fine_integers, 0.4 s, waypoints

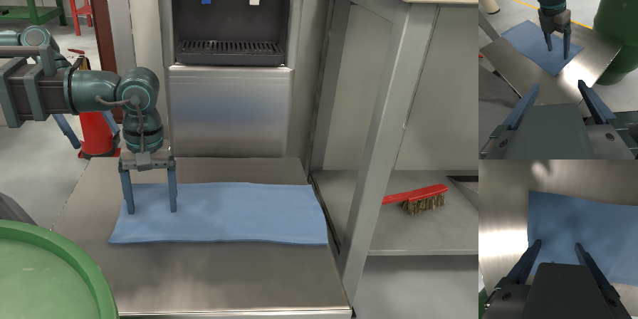R 378 -463 445, 0 0 -100, 75 -66 0, 70. L 381 -274 529, 0 -76 -65, -100 0 0, 80. Camera 56 -971 909, 64 57 -52, 68 -74 3
37814,-46332,44485,28596,12971,23,6962,38091,-27397,52942,17054,-17051,7956,8000

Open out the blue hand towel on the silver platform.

37803,-46341,45085,28671,12781,3,6973,38084,-27406,53342,16998,-17001,8009,8000
